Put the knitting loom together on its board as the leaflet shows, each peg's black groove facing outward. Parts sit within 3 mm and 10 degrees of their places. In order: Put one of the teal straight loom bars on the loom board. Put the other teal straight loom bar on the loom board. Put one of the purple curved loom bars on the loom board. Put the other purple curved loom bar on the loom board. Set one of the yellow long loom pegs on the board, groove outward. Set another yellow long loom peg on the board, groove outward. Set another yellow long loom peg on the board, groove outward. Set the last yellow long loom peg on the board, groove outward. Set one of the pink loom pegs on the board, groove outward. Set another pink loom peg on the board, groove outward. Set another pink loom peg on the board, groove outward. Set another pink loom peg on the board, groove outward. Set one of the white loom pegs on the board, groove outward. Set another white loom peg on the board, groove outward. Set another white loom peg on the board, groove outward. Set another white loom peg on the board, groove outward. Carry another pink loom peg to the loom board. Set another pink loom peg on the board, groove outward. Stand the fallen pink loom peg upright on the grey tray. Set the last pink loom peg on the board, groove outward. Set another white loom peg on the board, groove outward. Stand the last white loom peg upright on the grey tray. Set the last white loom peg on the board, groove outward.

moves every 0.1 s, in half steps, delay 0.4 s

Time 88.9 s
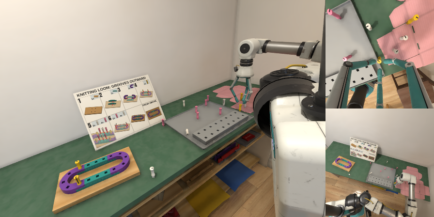C526 R602599448500600500594500467027t500480700i517510700m483510700e663535383

R500532500t500503500i497498500m503498500
R502522499t500506500i492496500m507495500
R502510499i495497500m504497500
R500504497t500506500i495497500m505497500
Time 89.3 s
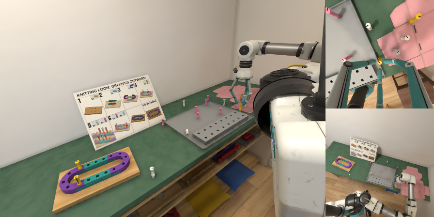C526 R602603449500600499594500467027t500480700i517510700m483510700e663536384

Rt500502499i498499499m502499499
R500500497t500506498i492496497m508496497
R500500497t500509497i487493495m513493495
Rt500510497i487493495
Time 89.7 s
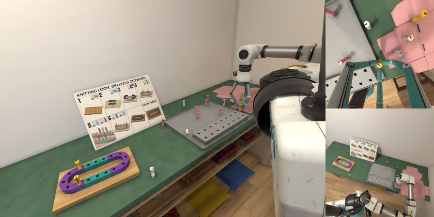C526 R602606449500600500594500467014t500486700i511507700m488506700e663536384

Rm512493496
hold
Rt500508497
hold
